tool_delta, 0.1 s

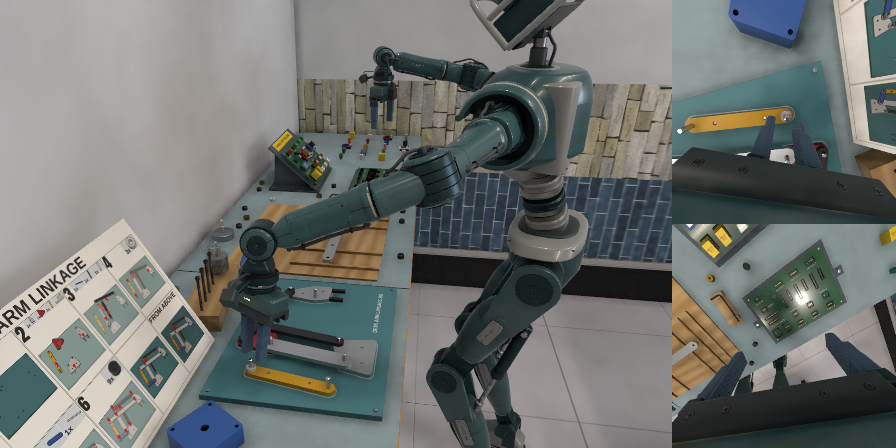R 151 412 1710, 0 100 0, 49 0 87, 110. L -154 590 742, -11 98 -14, -79 0 62, 25. Base. Camera 652, 0 42 91, 100 1 0

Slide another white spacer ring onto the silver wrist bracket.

R500500500 L470487484500500500507 B500500500
